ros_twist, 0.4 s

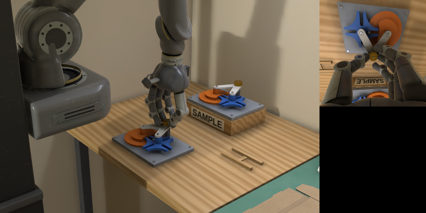R 445 73 76, -1 8 -100, -2 100 8, 21, tips 0 -21 175, 30 11 175, 0 23 179, -30 10 175. Base. Camera -360 -906 674, 57 72 -41, 78 -62 -1

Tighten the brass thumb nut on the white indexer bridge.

twist: {linear: {x: 0.001, y: 0.000, z: 0.000}, angular: {x: 0.00, y: -0.02, z: -0.07}}
gripper: {position: 0.019}
thumb: {thumb_x: 0.000, thumb_y: -0.035, thumb_z: 0.012}
index: {index_x: 0.000, index_y: 0.000, index_z: 0.000}
middle: {middle_x: 0.000, middle_y: 0.038, middle_z: 0.010}
ring: {ring_x: 0.000, ring_y: 0.000, ring_z: 0.000}
cmd_vel: {linear: {x: 0.000, y: 0.000}, angular: {z: 0.000}}
